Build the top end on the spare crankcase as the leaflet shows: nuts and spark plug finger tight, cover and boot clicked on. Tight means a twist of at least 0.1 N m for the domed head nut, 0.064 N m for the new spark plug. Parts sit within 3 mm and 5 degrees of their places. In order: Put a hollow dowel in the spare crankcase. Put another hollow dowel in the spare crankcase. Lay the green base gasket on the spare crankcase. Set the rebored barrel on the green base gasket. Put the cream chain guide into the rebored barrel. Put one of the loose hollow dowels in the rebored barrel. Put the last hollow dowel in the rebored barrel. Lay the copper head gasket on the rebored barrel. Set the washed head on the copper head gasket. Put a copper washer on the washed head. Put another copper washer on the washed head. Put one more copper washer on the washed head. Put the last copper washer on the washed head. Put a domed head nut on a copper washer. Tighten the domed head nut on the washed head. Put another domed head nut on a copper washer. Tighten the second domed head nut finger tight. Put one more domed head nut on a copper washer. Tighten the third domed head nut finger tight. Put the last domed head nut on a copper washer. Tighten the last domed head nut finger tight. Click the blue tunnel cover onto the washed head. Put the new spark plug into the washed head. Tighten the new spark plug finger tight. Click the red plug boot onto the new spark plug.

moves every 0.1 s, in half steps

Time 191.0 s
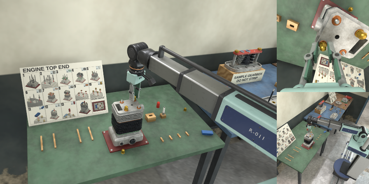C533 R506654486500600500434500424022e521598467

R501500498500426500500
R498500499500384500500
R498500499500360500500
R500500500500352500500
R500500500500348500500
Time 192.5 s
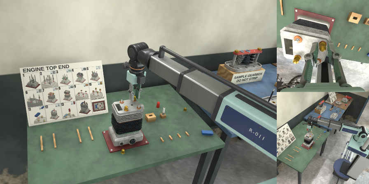C533 R506654486500600500574500567022e522598466

R500500500500346500500
R500498500500346500500
R500500500500348500500
R499500502500348500500
R499500502500348500500
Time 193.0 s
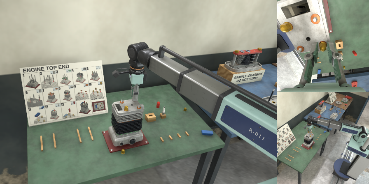C533 R506654486500600500474500597022e522598466

R499500502500348500500
R500500500500348500500
R500500500500348500500
R500500500500374500485
R500500500500420500500
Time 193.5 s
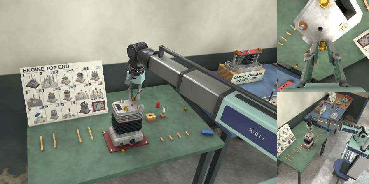C533 R506654486500600500404500528020e521598467

hold
hold
hold
hold
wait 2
R500500500500548500500
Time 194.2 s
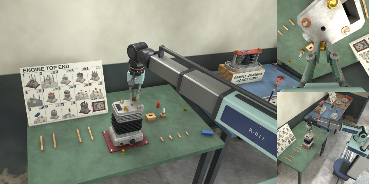C533 R506654486500600500402500520014e521598467

R500500500500596500500
R501500498500634500500
R501500498500646500500
R501500498500652500500
R500500500500652500500
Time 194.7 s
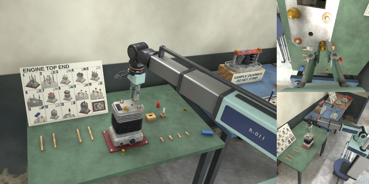C533 R506654486500600500449500586014e522598467

R500500500500652500500
R498500499500652500500
R498500499500652500500
R498500499500654500500
R498500499500654500500
